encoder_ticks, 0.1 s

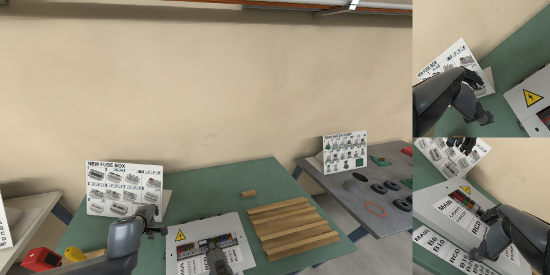R joints -9 47 -76 121 -47 -68 96, 284 -80 913, 17 3 -99, 99 -2 17, 69, tips 17 4 124, 28 90 125, 6 89 125, -17 91 121. L joints 41 67 -83 135 9 -71 94, 437 119 1023, 0 0 -100, -100 3 0, 70, tips 17 -4 124, 28 -90 125, 6 -90 125, -16 -90 121. Torso joints 842. Base. Head -14 34. Camera 136 -22 1616, 80 -20 -56, -25 -97 0
1947,2584,1188,3423,1511,1271,3140,69,17,4,124,28,90,125,6,89,125,-17,91,121,2514,2806,1102,3583,2150,1236,3115,70,17,-4,124,28,-90,125,6,-90,125,-16,-90,121,842,0,0,2048,1885,2439

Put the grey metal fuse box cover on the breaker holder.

1949,2580,1188,3421,1516,1267,3133,56,17,3,124,28,91,125,6,90,125,-17,92,121,2514,2806,1102,3582,2152,1237,3114,70,17,-3,124,27,-90,125,6,-90,125,-17,-90,121,842,0,0,2048,1885,2438
